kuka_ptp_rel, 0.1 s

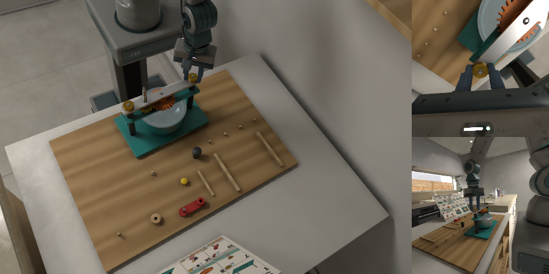R joints -9 10 -5 135 1 34 43, 395 23 186, 0 0 -100, -65 -76 0, 29. Torso joints 579. Base. Camera 928 -333 954, -38 33 -87, 50 86 11

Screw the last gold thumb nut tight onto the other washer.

PTP_REL {A1 -0.28, A2 -0.01, A3 -0.19, A4 0.01, A5 0.01, A6 0.02, A7 1.43}
GRIP(0.0)
